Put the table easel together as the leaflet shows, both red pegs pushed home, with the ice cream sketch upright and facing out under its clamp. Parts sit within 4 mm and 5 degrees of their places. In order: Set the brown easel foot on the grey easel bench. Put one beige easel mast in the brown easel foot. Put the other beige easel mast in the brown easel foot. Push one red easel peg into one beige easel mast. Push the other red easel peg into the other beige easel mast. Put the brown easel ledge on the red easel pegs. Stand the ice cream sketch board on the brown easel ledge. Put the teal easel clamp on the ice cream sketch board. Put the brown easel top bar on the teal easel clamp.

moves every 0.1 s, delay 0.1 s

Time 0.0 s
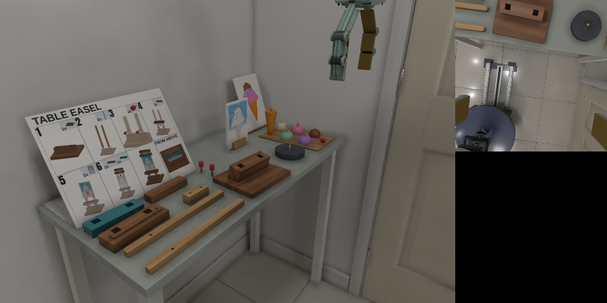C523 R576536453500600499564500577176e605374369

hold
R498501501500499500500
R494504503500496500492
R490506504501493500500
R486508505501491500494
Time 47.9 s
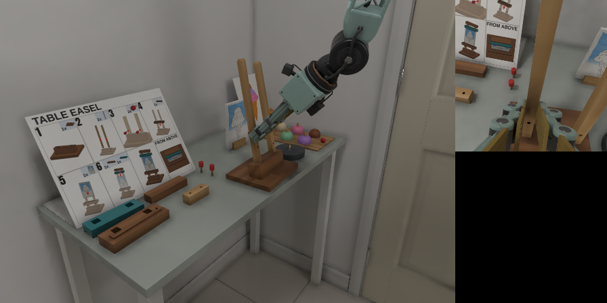C523 R523584477445573540559500581017e589416397

R501507498
R501506499
R501505499
R501504499
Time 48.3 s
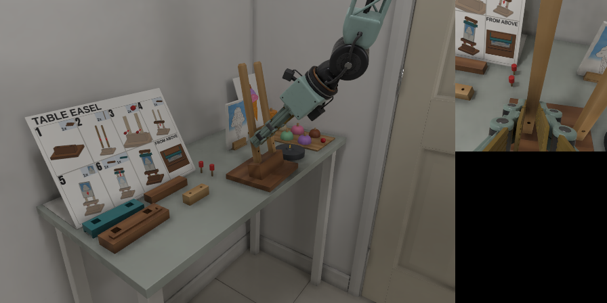C523 R523586477445573540559500581017e589417399

R501504499
hold
R501503499
hold
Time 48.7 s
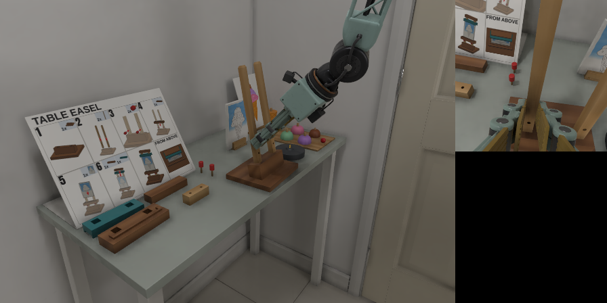C523 R523588477445573540559500581017e588417400

hold
R501502500
R500500500499500499515
hold
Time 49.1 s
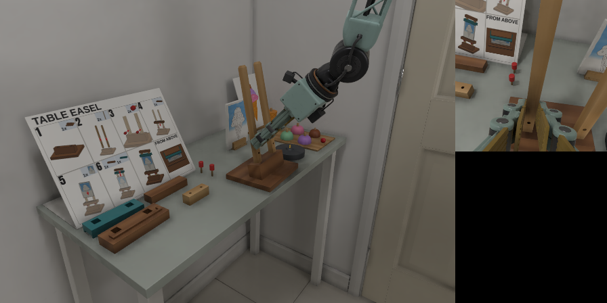C523 R523588477445573540559500581017e588417400

hold
hold
hold
hold
hold
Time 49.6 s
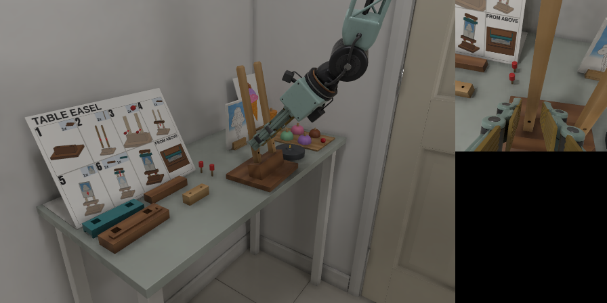C523 R523588476445574539559500581032e588417399

hold
R503497499
R505494497
R508490494
R510487493
R512483490499501500500
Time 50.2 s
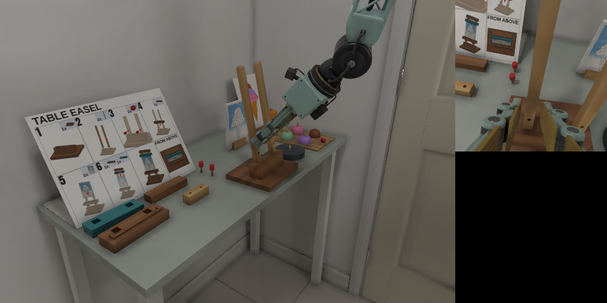C523 R526584475445574540559500581032e591414395

R512482488497502500500
R505486486493505499500
R495492486490507498500
R488497488489508497500
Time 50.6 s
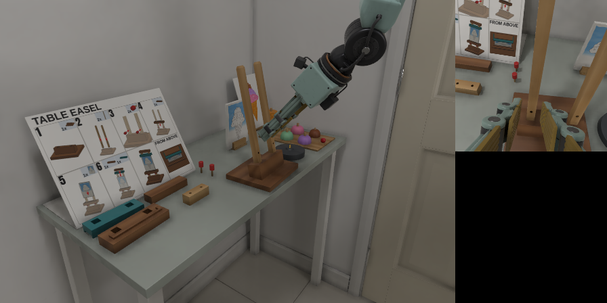C523 R529578469448576538563505578032e594408386

R487500491489508498500
R488502492490507498500
R489502493491507498500
R491502493492506499503
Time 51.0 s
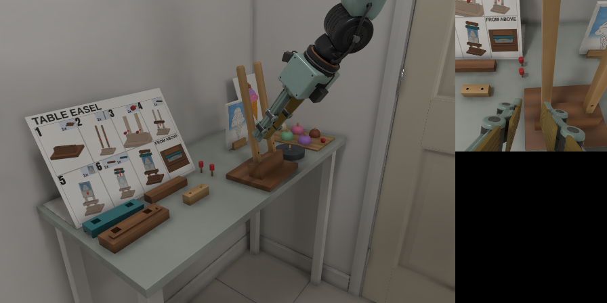C523 R524577466453582532571513569032e591407383

R491501494492506499500
R491501494492506499500
R491500495492506499500
R491501495492506499496
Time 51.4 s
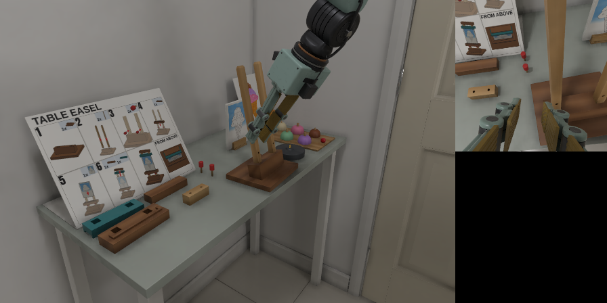C523 R520578463458587526577519560035e588408381

R490502493492506499500
R490502493492506499500
R489502493491507499500
R487501493490509498500
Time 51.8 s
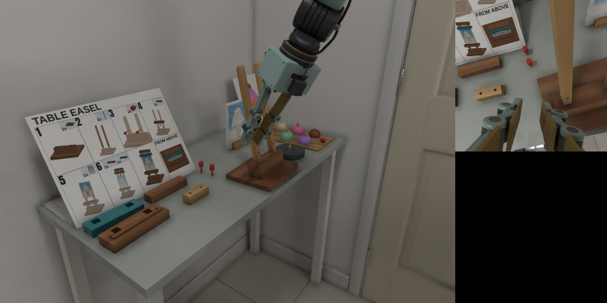C523 R516578460462591519583525549031e584409382

R486501494490510498500
R485501495490510498500
R484502496490511498500
R484504498491512497500
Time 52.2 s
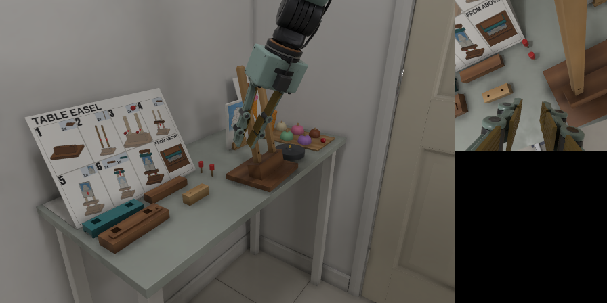C523 R510578458466593512590528534031e580410383

R485504500493513497500
R484505502494513497500
R484506503495513497500
R484506506496514497500
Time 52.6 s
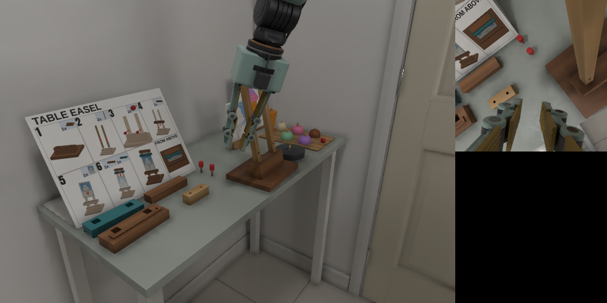C523 R502581458474596506596526511031e572415386

R485504507497514496503
R485506510499514496500
R485506512500514495500
R485506513501514495496
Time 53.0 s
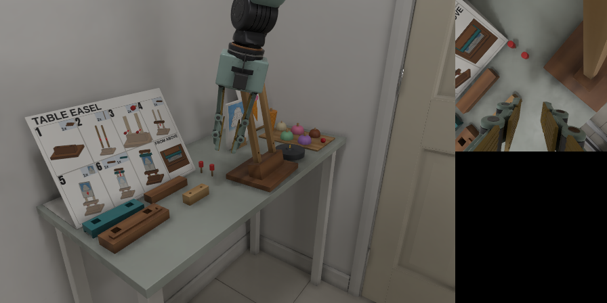C523 R496583462481598506597520489034e564420389

R486507514502513495500
R487506514503513494500
R487506515503514494500
R487506515503514494500
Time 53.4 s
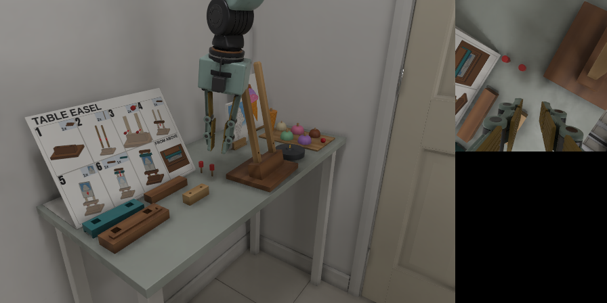C523 R490586468491599511595511470030e555426392

R487507515503514494500
R486507514503513494500
R486507515503513494500
R487508515503514494500
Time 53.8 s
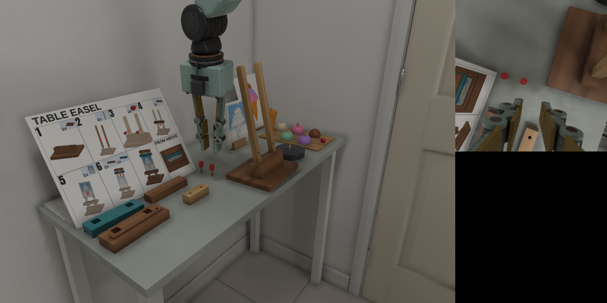C523 R484588475503599513587504451030e546434396

R491512516503512495500
R496517516503509496500
R501518514502506498500
R503516510
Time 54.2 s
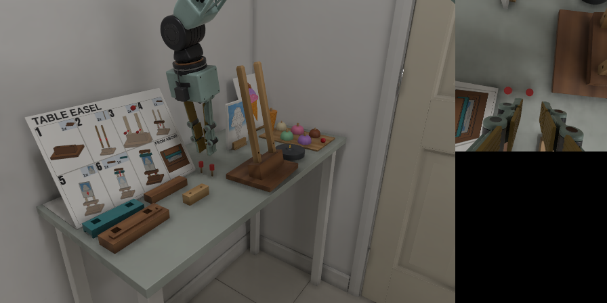C523 R481593481512598514578499438030e539442400

R505512507
R504508505
R503505503
R501502501501500500500
